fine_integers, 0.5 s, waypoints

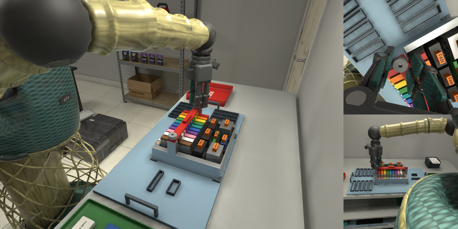R 700 101 1013, 0 -1 -100, 54 -84 1, 33. Base. Camera 784 -605 1372, -22 83 -51, 97 25 -1
70043,10055,101264,30036,8742,14,3266,0,0,0

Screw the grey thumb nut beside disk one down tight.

70038,10101,101273,30047,8681,12,0,-1,10,0
